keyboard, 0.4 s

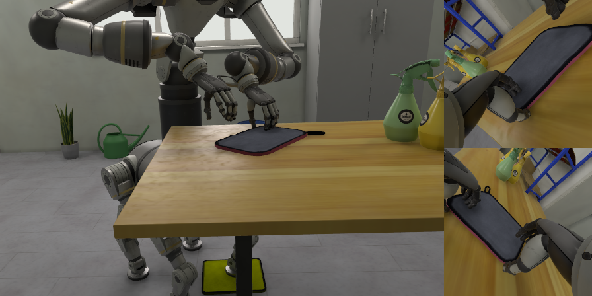R -11 207 944, 6 100 -4, 84 -7 -53, 57, tips 13 4 105, 18 74 106, 3 75 105, -11 75 102, -23 74 92. L 102 266 1055, 4 100 -5, -66 7 75, 37, tips 13 -15 104, 17 -64 105, 4 -64 105, -10 -65 102, -23 -67 92. Camera 1030, -1 30 95, 100 3 0

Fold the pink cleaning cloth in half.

R> d4 f25 s4 x13 thumb 0 6 0 index 0 -10 0 middle 0 -7 0 ring 0 -5 0 little 0 -5 0 L> x1
